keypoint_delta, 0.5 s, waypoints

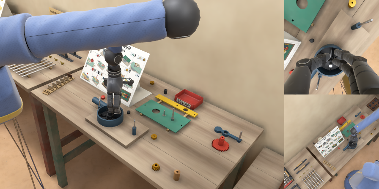R -91 796 1059, 4 100 -4, -17 -3 -98, 8, tips 0 -16 177, 15 16 178, -15 13 178. Base. Camera 889, 2 56 83, 100 -4 0

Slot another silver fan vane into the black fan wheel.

R499458501501499504499499496t500500500i500499500m500501500
